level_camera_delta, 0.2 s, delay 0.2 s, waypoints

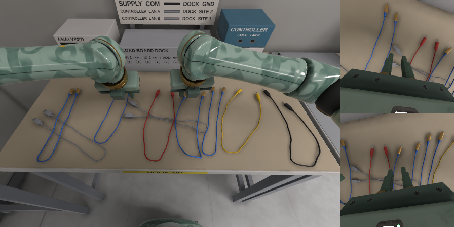R 53 371 359, -3 92 40, 100 0 8, 22. L -145 384 363, -2 92 39, 100 1 3, 22. Base. Head 0 54. Camera 472, 0 80 59, 100 0 0

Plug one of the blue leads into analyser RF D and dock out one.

R498501500500500500500 L499500501500501501500 B514509500 E500499
